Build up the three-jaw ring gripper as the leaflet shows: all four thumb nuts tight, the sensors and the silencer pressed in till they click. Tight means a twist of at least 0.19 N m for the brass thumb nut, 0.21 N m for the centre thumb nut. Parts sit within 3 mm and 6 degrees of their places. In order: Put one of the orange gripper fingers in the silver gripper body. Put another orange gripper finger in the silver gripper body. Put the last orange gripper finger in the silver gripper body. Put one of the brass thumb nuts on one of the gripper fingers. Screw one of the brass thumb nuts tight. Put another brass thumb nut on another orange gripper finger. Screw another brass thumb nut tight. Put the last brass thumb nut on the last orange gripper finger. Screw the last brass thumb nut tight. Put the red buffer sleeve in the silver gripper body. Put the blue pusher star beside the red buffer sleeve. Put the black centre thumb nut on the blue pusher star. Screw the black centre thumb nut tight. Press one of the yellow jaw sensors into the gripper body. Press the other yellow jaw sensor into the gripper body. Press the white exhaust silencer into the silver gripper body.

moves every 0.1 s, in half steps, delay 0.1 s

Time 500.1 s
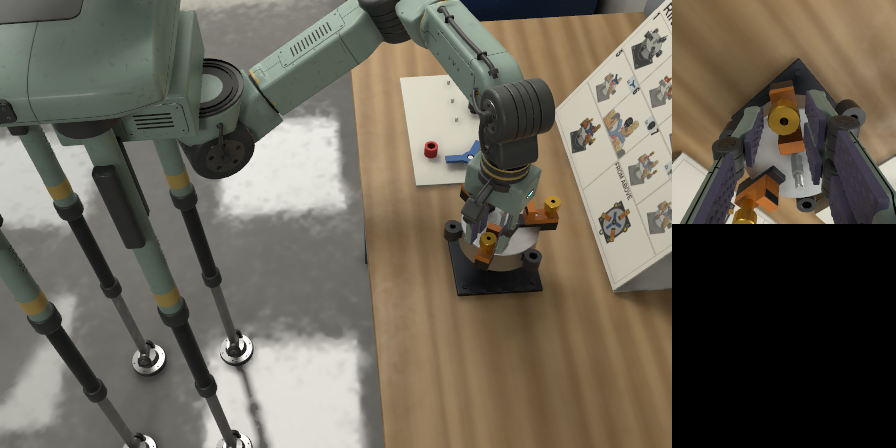C552 R547713412500600500416500554031e514671494

R500500500500428500500
R500502500500470500500
R500500500
R500500500500500500483
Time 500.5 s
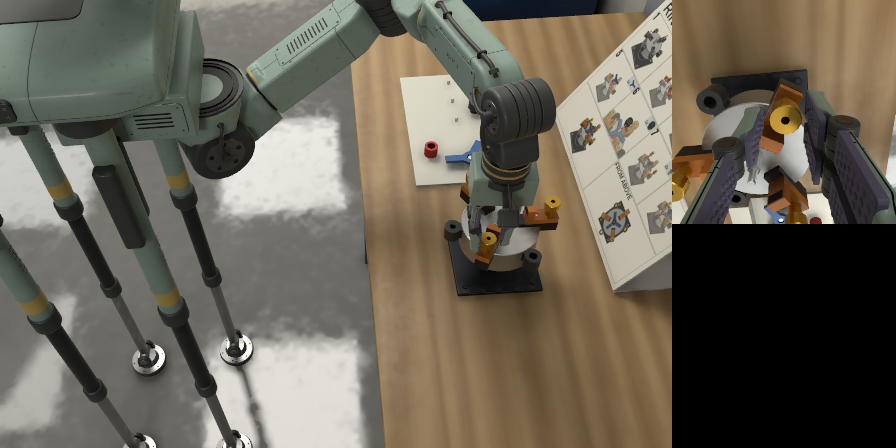C552 R547713412500600500400500503031e512668494

hold
R500500500
hold
hold
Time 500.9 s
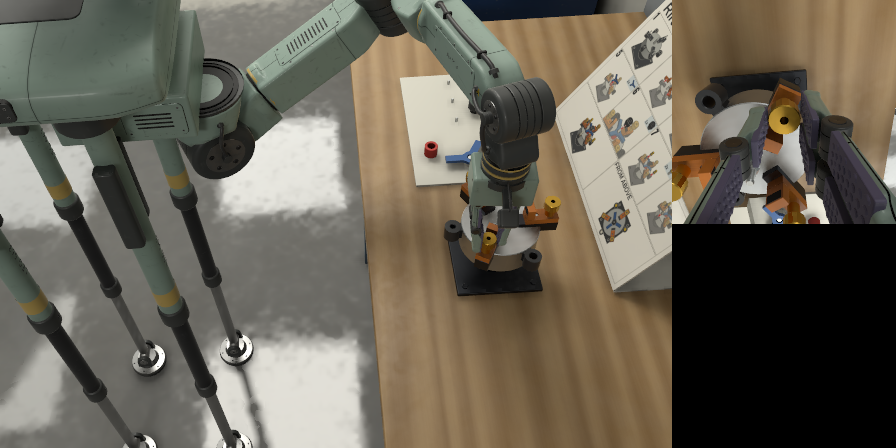C552 R546713412500600500400500503024e512668494

hold
hold
hold
R500500500500508500500
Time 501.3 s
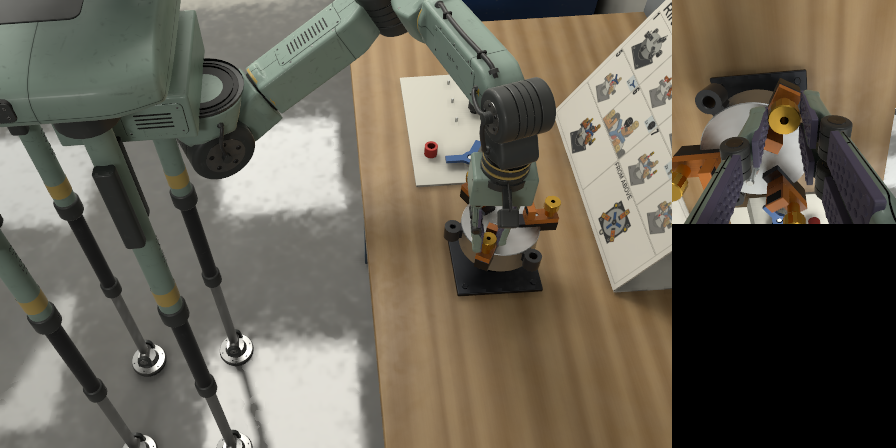C552 R547713412500600500400500503023e512668494

R500500500500546500500
R500500500500590500500
R500500500500614500500e520540500
R500500500500618500500
